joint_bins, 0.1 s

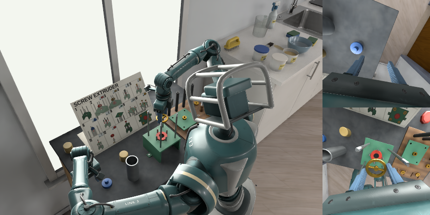R joints 125 39 -106 122 118 -83 68, 342 -124 226, -1 0 -100, 16 -99 0, 57. L joints 105 52 -115 100 -83 75 -150, 472 272 85, 1 0 -100, 26 97 0, 66. Torso joints 355. Base. Camera -74 643 1090, 35 -64 -68, -87 -50 2

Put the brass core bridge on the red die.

124 127 126 129 123 131 130 110 128 128 128 128 128 128 128 153 128 128 128 128
